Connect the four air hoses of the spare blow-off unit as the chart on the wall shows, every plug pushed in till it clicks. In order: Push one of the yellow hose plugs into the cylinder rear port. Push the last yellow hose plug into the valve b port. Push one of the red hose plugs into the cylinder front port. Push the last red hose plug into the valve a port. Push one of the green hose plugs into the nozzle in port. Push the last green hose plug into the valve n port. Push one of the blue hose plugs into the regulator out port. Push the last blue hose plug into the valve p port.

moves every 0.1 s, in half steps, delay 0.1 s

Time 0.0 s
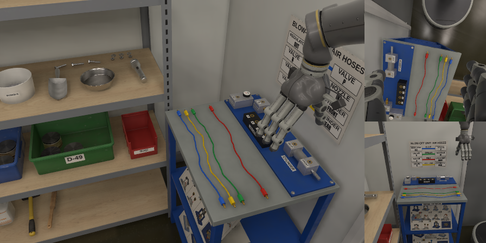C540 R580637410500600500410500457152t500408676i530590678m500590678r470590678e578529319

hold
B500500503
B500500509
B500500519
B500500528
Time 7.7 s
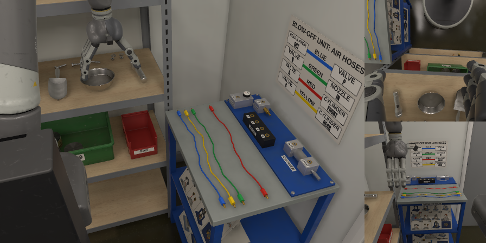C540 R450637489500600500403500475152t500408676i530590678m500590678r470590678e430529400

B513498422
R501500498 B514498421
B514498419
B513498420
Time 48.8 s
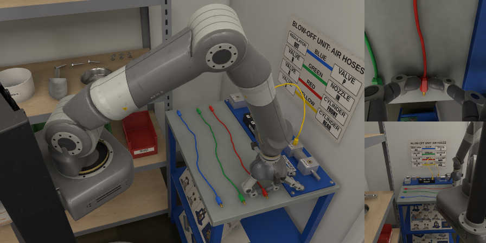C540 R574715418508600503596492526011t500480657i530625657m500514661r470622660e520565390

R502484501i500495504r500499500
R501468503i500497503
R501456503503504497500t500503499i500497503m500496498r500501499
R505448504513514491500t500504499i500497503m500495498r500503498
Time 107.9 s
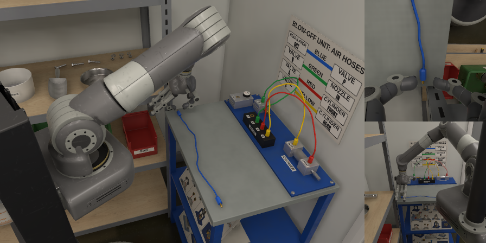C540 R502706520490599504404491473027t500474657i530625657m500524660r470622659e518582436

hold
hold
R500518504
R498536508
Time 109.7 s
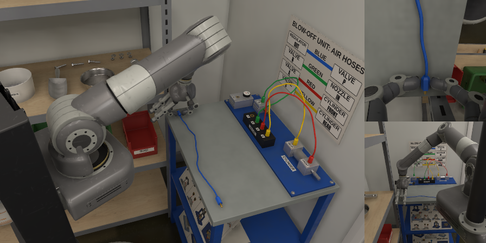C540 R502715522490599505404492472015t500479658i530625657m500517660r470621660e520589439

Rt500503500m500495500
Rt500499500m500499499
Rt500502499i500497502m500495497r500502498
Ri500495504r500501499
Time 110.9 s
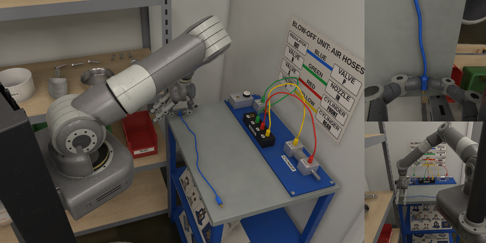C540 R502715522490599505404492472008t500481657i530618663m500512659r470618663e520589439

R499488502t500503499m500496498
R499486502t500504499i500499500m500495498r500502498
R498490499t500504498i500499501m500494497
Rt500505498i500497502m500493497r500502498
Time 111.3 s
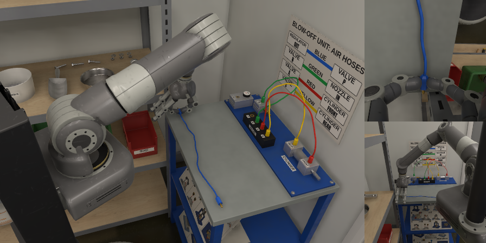C540 R502712522490599505404492472007t500482658i530617663m500512660r470617664e519587438

Rm500492496r500503498
Rt500506497i500499501m500491496r500503498
Ri500498501m500490495
R500494500
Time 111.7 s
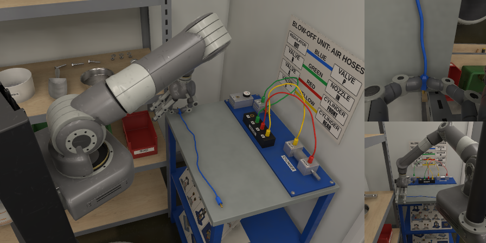C540 R502712522490599505404492472007t500482658i530616665m500512660r470618663e519587438

R503486499t500508496i500499500m500488494r500499500
R503474499i500498501m500487493
R504460502498500499500
R522450506498496495500t500509495i500496503m500486492r500503498
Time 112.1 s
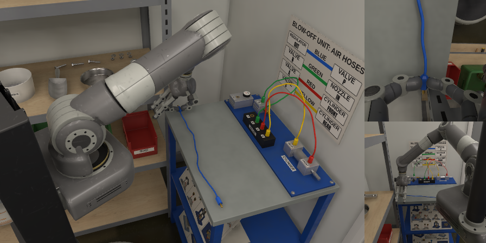C540 R502708522490599505404492472007t500482658i530612666m500512660r470612667e519585437

R554446507496488489500
R581448506493478481500t500510495i500497502m500484491r500504497
R596454507494468475500e495492502
R600458508495460472500t500511494i500497501m500483490r500499500e499496497
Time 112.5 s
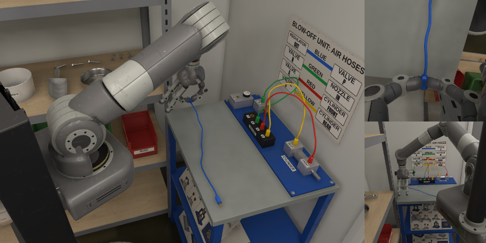C540 R516696523500600501408501460006t500482658i530609669m500512661r470615665e517579436

R594462506497454472500
R584464508501454470500t500512493i500498501m500481488r500497502
R574468507503456469500i500499501r500493504
R561474506502458466500i500498502m500480487r500492505
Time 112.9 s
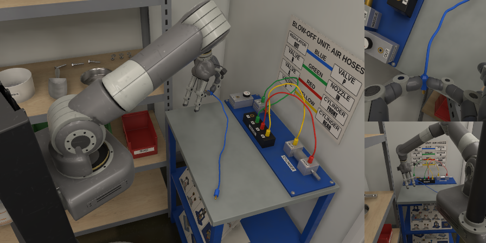C540 R538687525524597505433520429006t500483658i530606670m500512661r470612667e517577433

R554478507500460461500e492478490
R546482506498464457500t500513492i500497502m500479486r500495503e487480499
R538486504496468456500
R532490506494468455500t500514491i500497501m500478485r500496502
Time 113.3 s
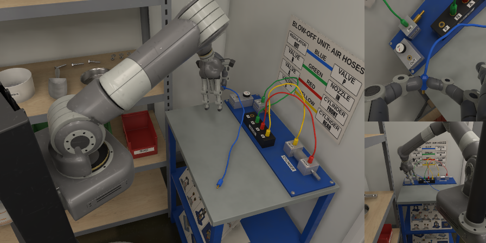C540 R549683526546588513460533415006t500483658i530604672m500512661r470605671e516573432

R530496511490470454500
R530500511490472454500t500515491i500498501m500476484r500497502
R528504511489474453500e491516533
R524508509487474452500t500516490i500498501m500475483r500497501
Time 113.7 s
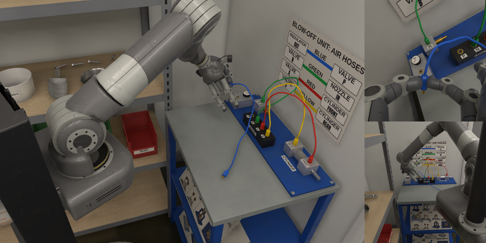C540 R557681528570569520493535406006t500483658i530601673m500512661r470602673e511571437

R523512513488472455500
R519514515486472454500i500497501m500474481r500497501
R518514517486472454500t500517489i500497501m500473481
R516516518486472458500
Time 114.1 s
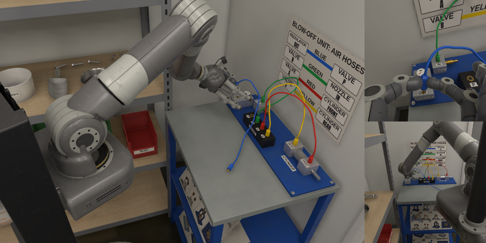C540 R562683532585544530523521405006t500483658i530598674m500512661r470598674e510578444

R516518514488472464500i500498501m500472480r500498501e510544518
R513518510490474469500
R513520510492478474500
R512520517495486482500t500518488i500499501r500498501
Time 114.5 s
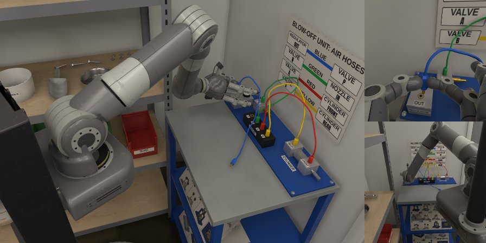C540 R566686536586523546546502411006t500483658i530596675m500512661r470596675e512588450

R517524521499494493500t500519488i500499501m500471479
R514520517
R506508507
hold
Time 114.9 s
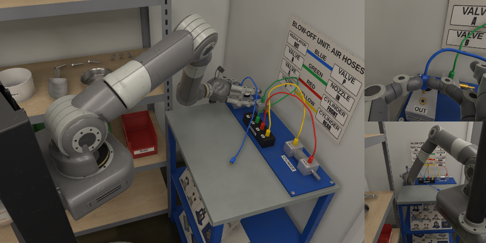C540 R569690539586521548549500413006t500483658i530595676m500512661r470595676e512593452

hold
hold
R497518501
R496532500
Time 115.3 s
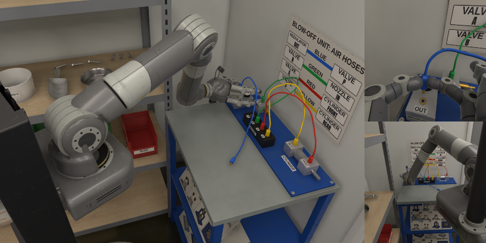C540 R569690539585521548549500413006t500483658i530595676m500512661r470595676e512593452

R497528501
R500518500
R501512498
R501510498
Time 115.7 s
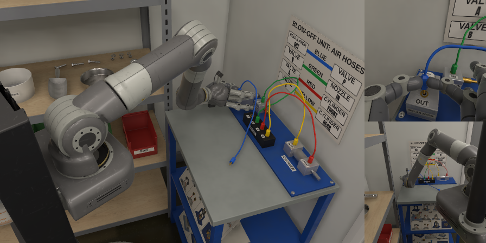C540 R568696539585521548549500413006t500483658i530595676m500512661r470595676e513598453

R500508500
R498508499
R495508498
R493508497
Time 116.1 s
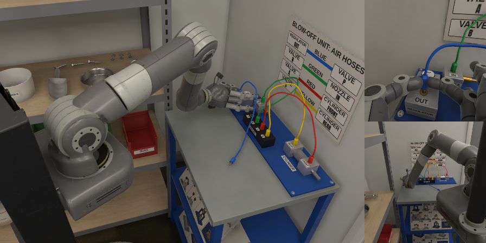C540 R569697539585520548549500413005t500484658i530595676m500512661r470595676e513599454

R494510495
R492510494
hold
hold
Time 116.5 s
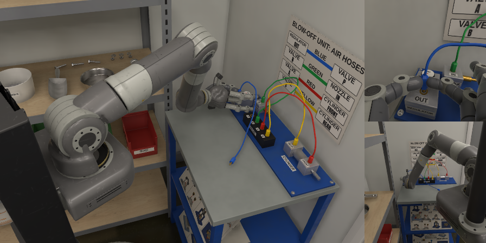C540 R568697539586520548549500413005t500483659i530595676m500512662r470595676e513600454

R489512495498500504500
R488516492495500506500
R487518494494500508500
R487522494495500511500
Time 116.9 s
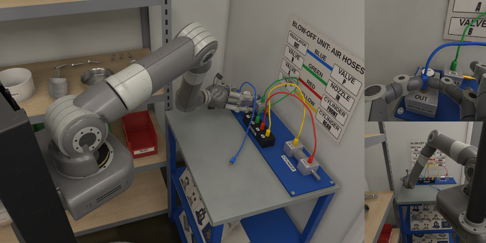C540 R568698539585522547549500413005t500483659i530595676m500512662r470595676e513599454

R489526495
R489528495494500508500
R491528496
R491520496
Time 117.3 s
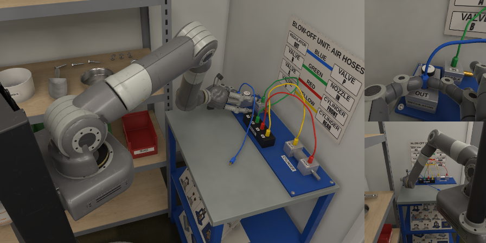C540 R568700538585525547549500413006t500483659i530595676m500512662r470595676e513599454

hold
hold
R495512498t500510494m500483490
R498506499t500500499m500499500
R500502500t500498500m500501500
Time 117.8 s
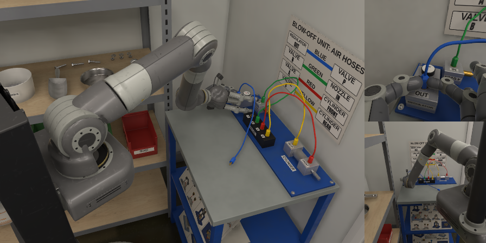C540 R568700538584526547549500413006t500483659i530595676m500512662r470595676e513598453

Rt500497500m500503500
R500500500t500496500m500504500
R494498499t500493500i500508496m500509499r500508496
R481494494t500492499i500517491m500511498r500516491
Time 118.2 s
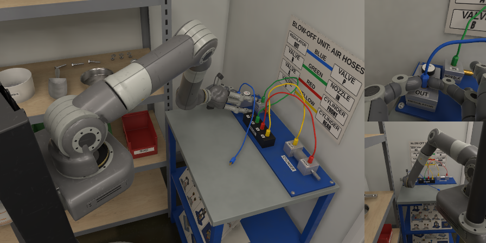C540 R567700538584528547549499413011t500481659i530595676m500515662r470595676e513598453

R467488489t500495499i500517490m500507498r500517491
R449474486496498505500i500516489m500503499r500516490
R433462483489496510500i500514489r500513491
R421446479475494515500i500511491r500516488
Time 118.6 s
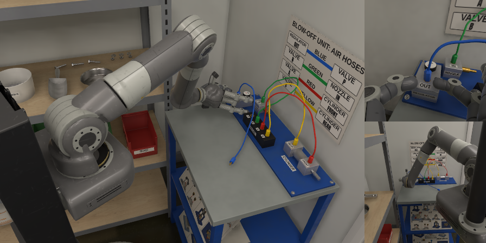C540 R558696536582531548550499414027t500474658i530615665m500524660r470608670e510588452

R414440476462494520500i500507494r500517486e455386473
R420446463455494521500r500509493e450388464
R438462439451494521500i500502499r500503497e451400458
R464480411448496522500e462414448
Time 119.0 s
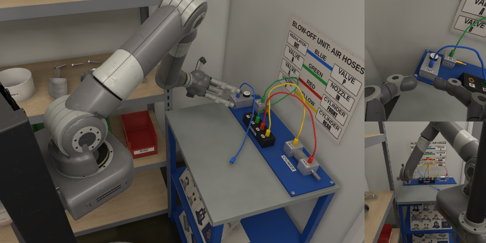C540 R540685528574554539556482419027t500474658i530624657m500524660r470626656e500564444

R486494390448496522500e474432442
R500504384453498525500r500502498e486446439
R507508384459500527500r500503497e498460437
R509508383468500532500r500503497
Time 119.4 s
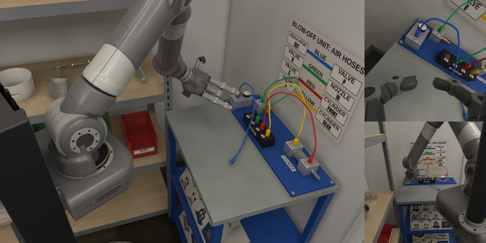C540 R537684507564574520562466429027t500474658i530625657m500524660r470620661e497554434

R510510382475500535500
R510508388484498535500r500503497
R512508393493498534500r500503497
R513512398496498533500r500503497
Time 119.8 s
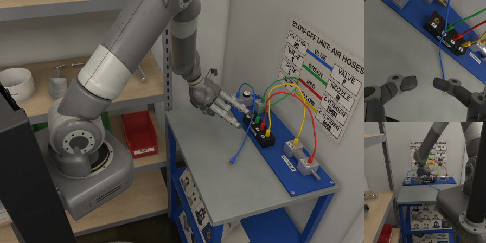C540 R539686481545589506571469436027t500474658i530625657m500524660r470618663e497546417

R516514406497496531500r500503497
R518520412497494531500
R531538426495494531500r500505496
R546558446491494529500r500506495
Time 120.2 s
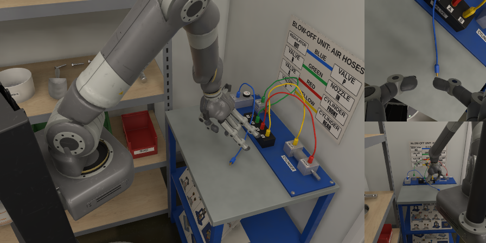C540 R542690458520598504579486440027t500474658i530625657m500524660r470615665e507550394

R549564474489494524500
R541558497491494516500r500505496
R531544505r500505496
R523532506497500501500r500505496
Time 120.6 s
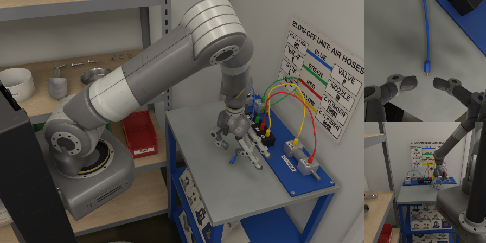C540 R551702453504600498583495444027t500474658i530625657m500524660r470619662e519563390

R514518504r500503497
hold
hold
hold
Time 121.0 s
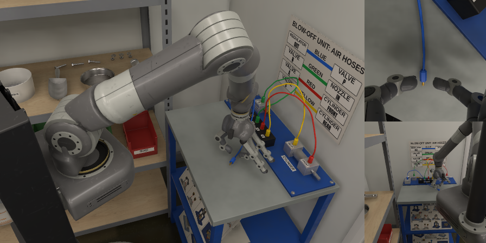C540 R554707454504600497583495444027t500474658i530625657m500524660r470624658e522568392

R498518499501498498500
R496536500500496500500
R496536500500496500500
R498528499
